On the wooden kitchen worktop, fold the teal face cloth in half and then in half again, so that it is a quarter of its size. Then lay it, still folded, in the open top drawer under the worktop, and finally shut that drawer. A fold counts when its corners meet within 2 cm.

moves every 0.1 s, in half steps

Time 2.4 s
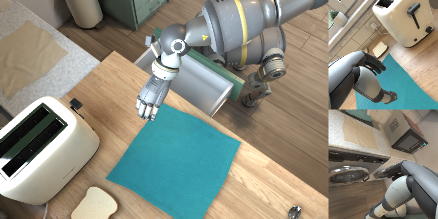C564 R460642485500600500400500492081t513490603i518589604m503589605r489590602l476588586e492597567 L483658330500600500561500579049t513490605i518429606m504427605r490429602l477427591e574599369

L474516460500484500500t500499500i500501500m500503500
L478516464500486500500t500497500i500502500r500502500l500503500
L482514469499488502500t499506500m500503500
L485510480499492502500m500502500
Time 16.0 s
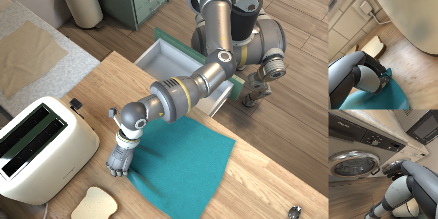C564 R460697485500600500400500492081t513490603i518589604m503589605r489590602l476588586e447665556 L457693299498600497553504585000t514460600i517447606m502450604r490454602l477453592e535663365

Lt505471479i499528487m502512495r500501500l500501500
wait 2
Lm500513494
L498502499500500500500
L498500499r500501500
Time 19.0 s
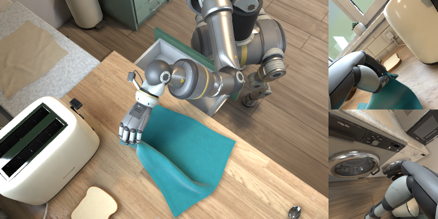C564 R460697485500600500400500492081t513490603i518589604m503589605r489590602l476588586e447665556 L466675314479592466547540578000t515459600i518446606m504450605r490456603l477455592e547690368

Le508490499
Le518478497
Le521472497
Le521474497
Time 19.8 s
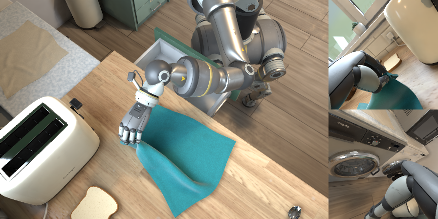C564 R460696485500600500400500492081t513490603i518589604m503589605r489590602l476588586e447665556 L466675314479592466547540578000t515459600i518446606m504450605r490456603l477455592e554681367

Le514476499
Le513476497
Le511476499
Re502496501 Le510476501
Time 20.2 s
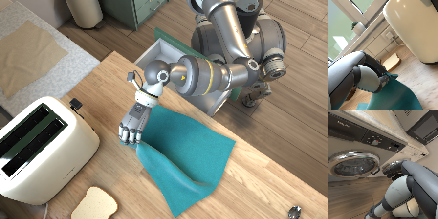C564 R460696485500600500400500492081t513490603i518589604m503589605r489590602l476588586e447665556 L466675314479592466547540578000t515459600i518446606m504450605r490456603l477455592e556676367

Le512476502
Le509476502
Le509476502
Le509476502
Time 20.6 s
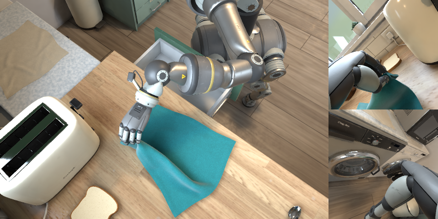C564 R460697485500600500400500492081t513490603i518589604m503589605r489590602l476588586e446665556 L466675314479592466547540578000t515459600i518446606m504450605r490456603l477455592e559671367

Le509476502
Le509474502
Le510472503
Le507472504
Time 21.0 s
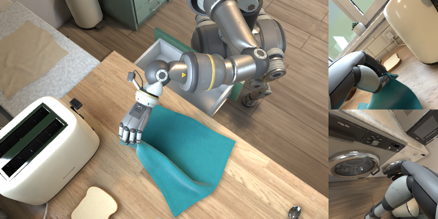C564 R460697485500600500400500492081t513490603i518589604m503589605r489590602l476588586e447665556 L466675314479592466547540578000t515459600i518446606m504450605r490456603l477455592e560665368

Le507470504
Le506468505
Le505472504
hold
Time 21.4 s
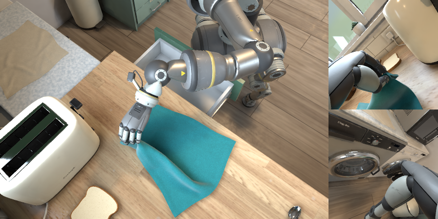C564 R460697485500600500400500492081t513490603i518589604m503589605r489590602l476588586e447665556 L466675314479592466547540578000t515459600i518446606m504450605r490456603l477455592e562659368

hold
hold
hold
hold
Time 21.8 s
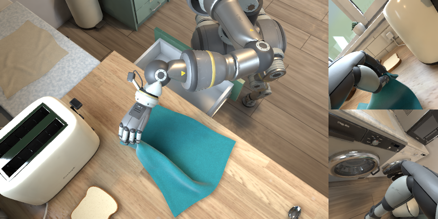C564 R460697485500600500400500492081t513490603i518589604m503589605r489590602l476588586e447665556 L466675314479592466547540578000t515459600i518446606m504450605r490456603l477455592e562659368

hold
L505500507499500502500
L508502515496500502500
L513502519496500502500e519506505
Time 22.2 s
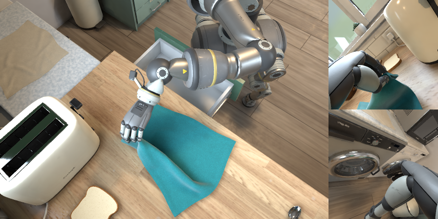C564 R460697485500600500400500492081t513490603i518589604m503589605r489590602l476588586e447665556 L467675316478591464547542578000t515459600i518446606m504450605r490456603l477455592e563658369

L513504522496500502500e520510507
L513506524495500503500e522512508
L514506527495500503500e522516508
L515506528495500503500e523520506
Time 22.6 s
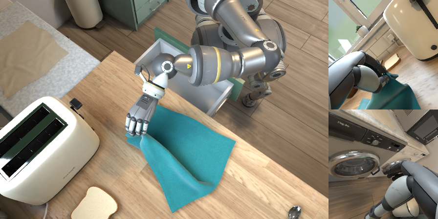C564 R460697485500600500400500492081t513490603i518589604m503589605r489590602l476588586e446665556 L470676321476589461546546576000t515458600i518446606m504450605r490456603l477455592e568661371

L517508527495500503500e523524506
L515514528495500503500e522524508
L514520527496500502500m500514493e521524510
L512524529496500502500e521518510
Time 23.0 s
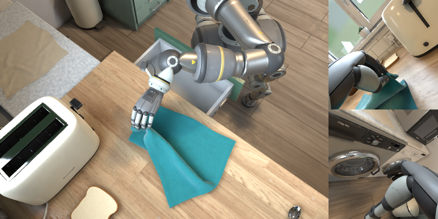C564 R460697485500600500400500492081t513490603i518589604m503589605r489590602l476588586e446665556 L473679327474587457545550574000t515458600i518446606m503450605r490456603l477455592e573666372

L515522528497500503500
L515520526497500503500i498530486l500501500
L513522522496500502500
L510522522
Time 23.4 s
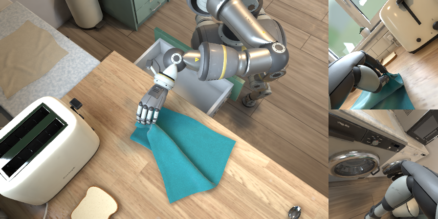C564 R460697485500600500400500492081t513490603i518589604m503589605r489590602l476588586e447665556 L476684333473585455544553573000t515458600i518446607m502451605r490456603l477455592e577668374

L512522520499500502500t504471479r500501499
L511520517499500502500
L510520516499500502500
L507516514497500500500t504471478i497531485
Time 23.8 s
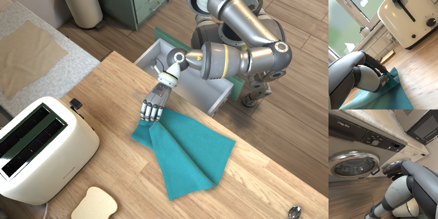C564 R460697485500600500400500492081t513490603i518589604m503589605r489590602l476588586e447665556 L478688336472584454544554572000t515458600i519446607m502451605r490457602l477456592e581669376

L505514512m502513494
L503508505499500502500i497531485
Ll500501500
L500500500m503513494r500501500
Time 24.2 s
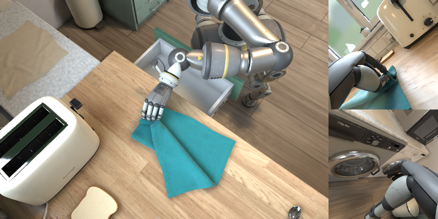C564 R460697485500600500400500492081t513490603i518589604m503589605r489590602l476588586e447665556 L479689337471584453543555571000t516458600i519446607m502452605r490457602l477456592e582670377

hold
hold
L500500500501500498500t500478487i497526489m499510495r500499500l500499500
L498500499t497496499i497514496m499504498r500495500l499495500
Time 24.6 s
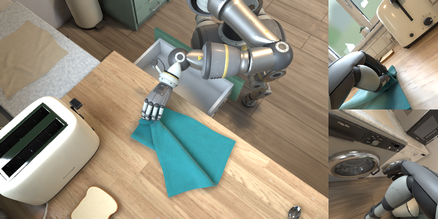C564 R460697485500600500400500492081t513490603i518589604m503589605r489590602l476588586e447665556 L479690337472584454544554572000t516458601i519446607m503452606r490457602l477456592e582669377

L497498497503500497500t496513503i498504498m499498499r500492500l500492500
L497496497505500497500t496512504i500507498m500500499r500495500l500494500
L498498496505500497500t495516504i500504498m500496500r500494500l500494500
L497498495505500497500t496511502i500502499m500497500r500497500l500497500e493490496
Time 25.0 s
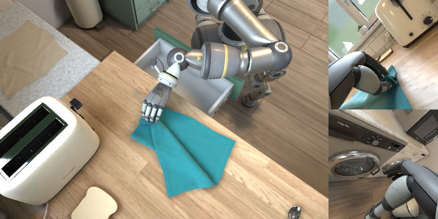C564 R460697485500600500400500492081t513490603i518589604m503589605r489590602l476588586e447665556 L478689337474586456545551574010t512473605i518450605m503449605r490450602l477448592e581669376

L495498493505500497500t499509500i500496499m500495500r500495500l500495500
L494498495509500495500t501500499i500498500m501500500r500499500l500499500
L495496493514500493500t501500499i500495500m500497500r500497500l500497500
L495496491516500490500i500497501r500497500l500498500
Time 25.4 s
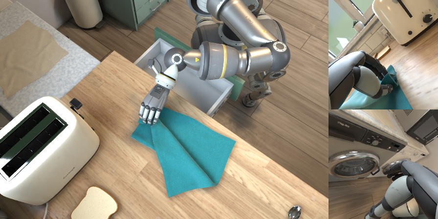C564 R460697485500600500400500492081t513490603i518589604m503589605r489590602l476588586e446665556 L477689336477590464547543577017t512476604i518447605m504446605r490446602l477445592e578667375

L493496489516498490500t500504500i500494500m500494500r500494500l500494500
L493496489516500490500t500502500i500498500m500498500r500497500l500497500
L495496491513500490500t500504500i500495500m500496500r500496500l500495500
L494496492512500492500t501502500i500498500m500499500r500499500l500499500
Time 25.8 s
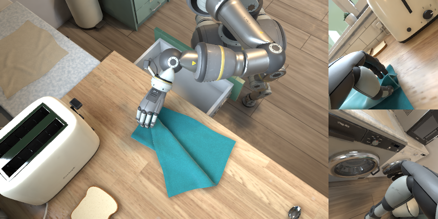C564 R460697485500600500400500492081t513490603i518589604m503589605r489590602l476588586e446665556 L476688334484595474549531581025t512479604i518442605m503442605r490441602l477439592e574666373

L494498492511500493500t501505500i500495500m500495500r500496500l500496500
L495498493509500495500t500507500i500493500m500493500r500493500l500493500
L497500497505500497500t500510500i500491500m500490500r500490500l500490500
Lt500511500i500489500m500489500r500489500l500489500
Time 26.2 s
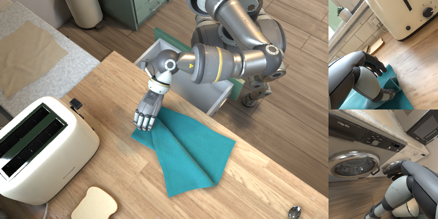C564 R460697485500600500400500492081t513490603i518589604m503589605r489590602l476588586e446665556 L475688333487597479550524583042t512488604i518433605m503433605r490433602l477431592e571666371

Lt500510500i500491500m500491500r500491500l500493500
Lt500506500r500494500
Ll500498499
hold
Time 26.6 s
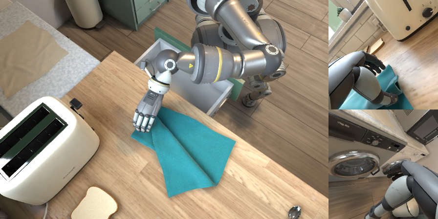C564 R460697485500600500400500492081t513490603i518589604m503589605r489590602l476588586e446665556 L475688333487597479550525583056t512495604i518426605m503426605r490425602l477425592e571666371

L500500500501500498500
L498500499504500498500l500500501
L497502497508500496500l500502501
L496504499509500495500l500501500
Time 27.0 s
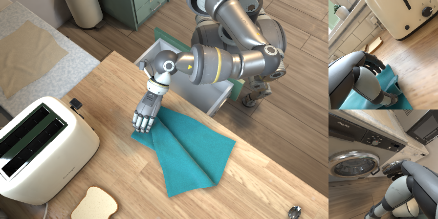C564 R460697485500600500400500492081t513490603i518589604m503589605r489590602l476588586e446665556 L475688333489598483551520584057t512496604i518426605m503426605r490425602l477425592e570666371

L494506500511500493500
L494506500512500492500
L497506500513500490500
L497508503513500490500
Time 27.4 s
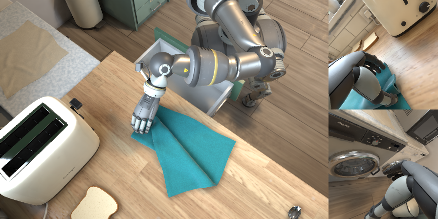C564 R460697485500600500400500492081t513490603i518589604m503589605r489590602l476588586e446665556 L474690333495600492552509585057t512496604i518426605m503426605r490425602l478427592e566666369

L498508506515500492500e481508492
L504508514515500492500
L510506522515500492500
L515506526
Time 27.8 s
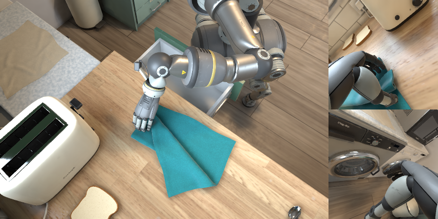C564 R460697485500600500400500492081t513490603i518589604m503589605r489590602l476588586e447664556 L476691337502600503552497585057t512496604i518426605m503426605r490425602l478427592e563667368

L512502526
L517500530
L519498534
L517500533501500498500
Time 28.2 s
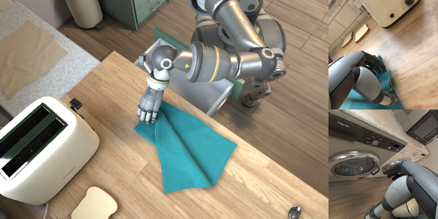C564 R460697485500600500400500492081t513490603i518589604m503589605r489590602l476588586e447665557 L479691344502600503552497585057t512496604i518426605m503426605r490425602l478427592e567668370

L518500531
L518500531
L518500531
L516502531e518496510
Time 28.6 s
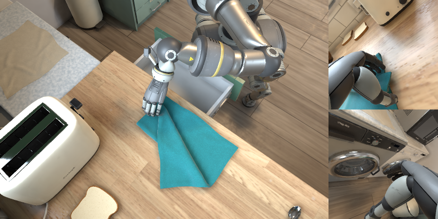C564 R460697485500600500400500492081t513490603i518589604m503589605r489590602l476588586e447665556 L483691350502600503552496586057t512496604i518426605m503426605r490425602l478427592e571668371

L515502528
L514498527
L513490524
L513486519
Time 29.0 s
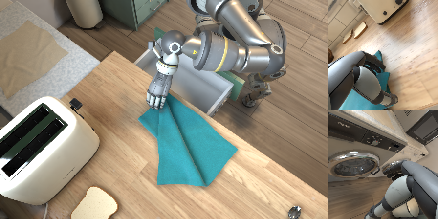C564 R461696485500600500400500492081t513490603i518589604m503589605r489590602l476588586e446665556 L486690356502600503552496585057t512496604i518426605m503426605r490425602l478427592e574668373

L508486512
L505484509
L506480508
L505480504
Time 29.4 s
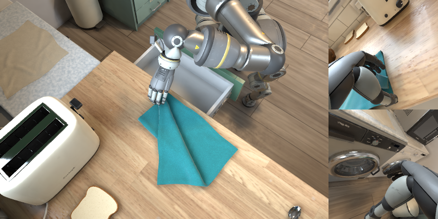C564 R460697485500600500400500492081t513490603i518589604m503589605r489590602l476588586e446665556 L488687358502600503552496585057t512496604i518426605m503426605r490425602l478427592e574668373

L502482501
hold
L500496500
hold
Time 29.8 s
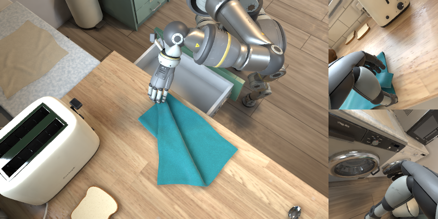C564 R460697485500600500400500492081t513490603i518589604m503589605r489590602l476588586e446665556 L488685358502600503552496585057t512496604i518426605m503426605r490425602l478427592e574668373

hold
hold
L502494488t500499500i500501500m500501500r500501500
L503486474499502502500t500498500i500502500m500502500r500502500l499498499
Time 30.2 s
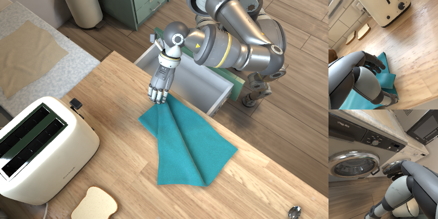C564 R460697485500600500400500492081t513490603i518589604m503589605r489590602l476588586e446665556 L488684356502600503552496585056t512495604i518426605m503426605r490426602l478427592e574668373

L503480466499504502500t500495500i500503500m500501500
L502478463499504502500t500490500i500506500m500502500r500503500l499500499
L502482460499504502500t500499500i500501500m500501500
L503486456499504502500t500493500i500504500m500503500r500503500l499500499e502494501
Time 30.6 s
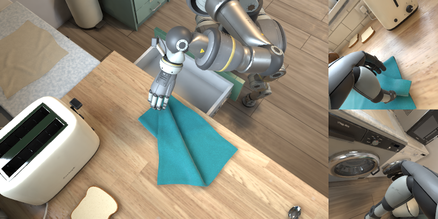C564 R460697485500600500400500492081t513490603i518589604m503589605r489590602l476588586e446665556 L488680348501600502555498584047t513489604i518430605m503428605r490429602l477430593e573669372

L506490450497506500500t500502500i499500500m500503500l499499499
L505494447497506500500t500499500i500502500m500501500l499496499
L502498442499506502500r500502500l499498498
L500500438499506502500t500499500i500502500m500502500l500495498
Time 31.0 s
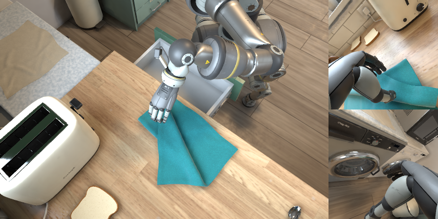C564 R460697485500600500400500492081t513490603i518589604m503589605r489590602l476588586e446665556 L489679336501600501558499581045t513488604i518432605m503430605r490431602l477429593e573668372

L499500436499506502500i500501500m500501500r500503500l500500499
L497498435496506502500t501491499i500505500m500503500r500504500l500504500
L497500432496508502500t500499500i500501500m500501500r500501500l500502500
L500500432499508502500t500498500i500504500m500504500r500503500l500503500e479492490
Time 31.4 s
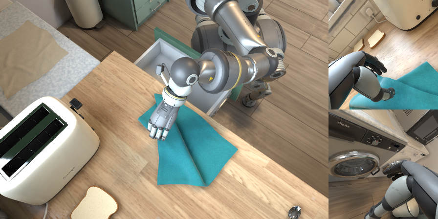C564 R460697485500600500400500492081t513490603i518589604m503589605r489590602l476588586e446666556 L489678322500600500563501578038t513484604i518435605m503432605r490434602l477431592e569669371

L500500432499506502500i500502500m500505500r500503500l500504500
L500500432497506500500t500498500i500504500m500505500r500505500
L499504436497508500500t500496500i500502500m500501500r500503500l500505500
L499504439499506502500t501486498i500507499m500503499r500502500
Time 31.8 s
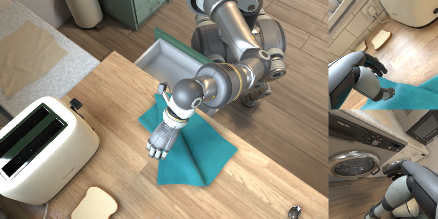C564 R460697485500600500400500492081t513490603i518589604m503589605r489590602l476588586e447665556 L488679308499600499567501574032t513482604i518439605m503437605r490438602l477436592e563667368

L504506443499504502500t500501500i500501500m500501500r500501500l499500500
L504510449497504500500t499500500r500501500l500502500
L506518453497504500500t499505501i500498501m500502501r500501500
L505522457499504502500t500501500i500500501m500501500r500501500l500501500
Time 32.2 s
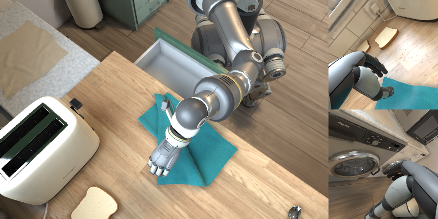C564 R460697485500600500400500492081t513490603i518589604m503589605r489590602l476588586e447665556 L489682297498600498569502572029t512481604i518440605m504439605r490439602l477438592e557667367

L505524460499504502500t500499500i500501500r500501500l500501500
L502522463499504502500t501492499i500505499m500502499r500501500
L503520466t500499500i500502499m500501500
L500518472499502502500t500496500i500503500m500502500
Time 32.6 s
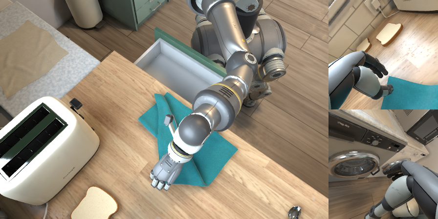C564 R460697485500600500400500492081t513490603i518589604m503589605r489590602l476588586e447665556 L490686289497600498571503571023t513477604i518443605m504440605r490440602l477439592e552667366

L501512483t500504501i500498501
hold
Lt500503500i500498500
hold
hold
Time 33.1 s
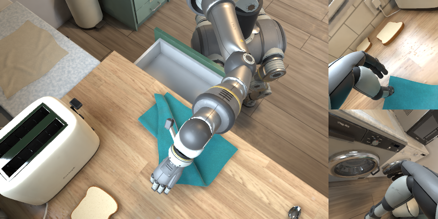C564 R460697485500600500400500492081t513490603i518589604m503589605r489590602l476588586e447665556 L490687288497600497571504570026t513480604i518441605m504441605r490440602l477439592e551667365

L502506501500500497500
L502510501501500496500
L500512500
L500512500
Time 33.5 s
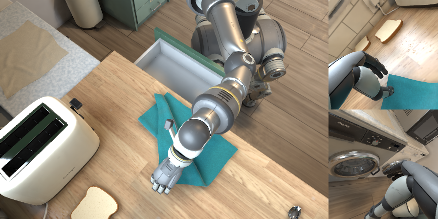C564 R460697485500600500400500492081t513490603i518589604m503589605r489590602l476588586e447665556 L490689288499600498571502570026t513480604i518441605m504441605r490440602l477439592e551667365

L500510500
L500508500
L500510500
L501510498
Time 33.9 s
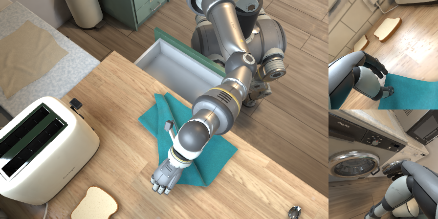C564 R460697485500600500400500492081t513490603i518589604m503589605r489590602l476588586e447665556 L490691288499600498571502570026t513480604i518441605m504441605r490440602l477439592e551668366

L501508498
L500508500
L499510502
L500510500
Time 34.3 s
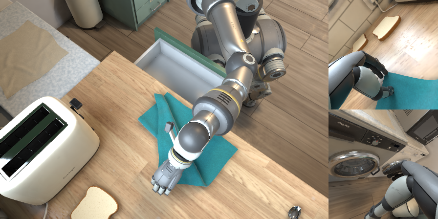C564 R460697485500600500400500492081t513490603i518589604m503589605r489590602l476588586e447665556 L490693288499600498571502570026t513480604i518441605m504441605r490440602l477439592e552668366

L500508500
L500500500
hold
hold
